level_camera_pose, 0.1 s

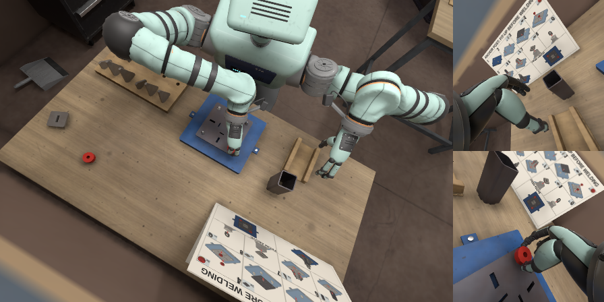R 96 630 213, 0 100 0, -11 0 -99, 12, tips 2 23 105, 23 57 106, 5 37 59. L 323 508 148, 0 100 0, 21 0 98, 68, tips 13 1 104, 17 -79 105, 3 -80 105. Base. Camera 690, 11 95 30, 99 -12 0
R524658303500600500489500401012t500500500i500500500m500500500 L581627287500600500521500598068t500500500i500500500m500500500 B500500500

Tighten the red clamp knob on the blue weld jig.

R524658303500600500489500401001t513508497i492492497 Lm500499500
